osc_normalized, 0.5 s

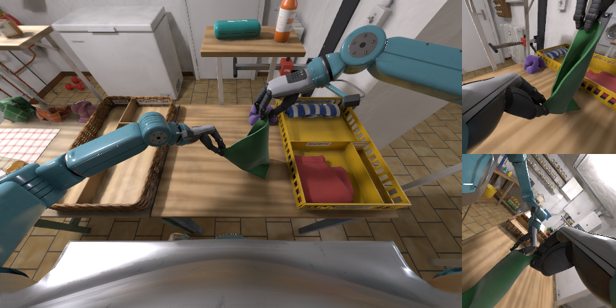R 452 -98 277, 3 28 -96, 0 96 28, 0, tips 17 41 123, 21 54 125, 4 55 125. L 426 34 137, -31 -58 -76, -94 33 12, 0, tips 16 -38 126, 24 -53 126, 5 -52 126. Base. Head 0 57. Camera 126 0 583, 54 0 -84, 0 -100 0

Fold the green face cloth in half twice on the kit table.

[0.081, -0.001, -0.017, 0.050, 0.172, -0.426, 1.00, 0.000, 0.000, 0.000, 0.000, 0.000, 0.000, 0.000, 0.000, 0.000, 0.107, 0.127, 0.116, 0.155, -0.059, 0.081, 1.00, 0.000, 0.000, 0.000, 0.000, 0.000, 0.000, 0.000, 0.000, 0.000, 0.000, 0.000, 0.000, 0.000, 0.000]
